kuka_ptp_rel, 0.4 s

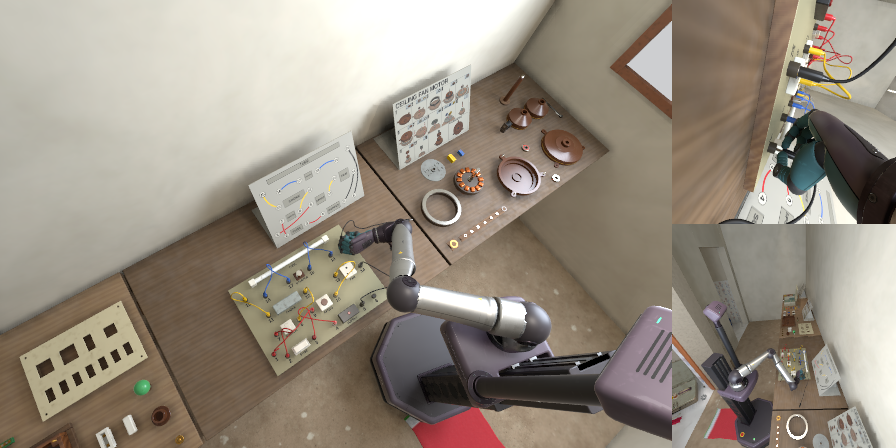R joints -59 89 -55 91 -29 -95 -23, 547 356 41, 68 58 -45, -64 77 2, 0, tips 19 34 107, 19 55 108, 7 44 66, -10 42 59, -21 41 54. Torso joints 727. Base. Camera 116 640 1323, 35 -21 -91, -32 -94 9

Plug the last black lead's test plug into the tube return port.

PTP_REL {A1 -0.03, A2 -0.02, A3 0.00, A4 0.05, A5 0.00, A6 -0.01, A7 0.00}
GRIP(13.4)
SET_thumb({thumb_x -0.5, thumb_y -12.7, thumb_z 1.1})
SET_index({index_x -2.0, index_y 15.1, index_z 0.0})
SET_middle({middle_x 0.8, middle_y -0.1, middle_z 1.5})
SET_ring({ring_x 0.1, ring_y -0.1, ring_z -0.4})
SET_little({little_x -0.8, little_y -0.7, little_z 0.7})
